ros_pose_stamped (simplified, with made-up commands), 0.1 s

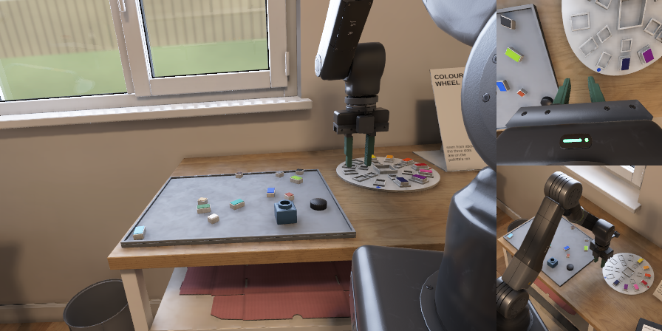R 558 90 79, 0 -1 -100, 20 -98 1, 33. Base. Camera -145 159 312, 91 27 -32, 26 -96 -7
pose: {position: {x: 0.5577, y: 0.0905, z: 0.0795}, orientation: {x: 0.995, y: 0.101, z: 0.001, w: 0.005}}
gripper: {position: 0.0332}
base: {forward: 0.0000, left: 0.0000, turn_left: 0.000}

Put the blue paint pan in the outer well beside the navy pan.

pose: {position: {x: 0.5374, y: 0.1534, z: 0.0797}, orientation: {x: 0.996, y: 0.087, z: 0.002, w: 0.001}}
base: {forward: -0.0001, left: 0.0002, turn_left: 0.000}
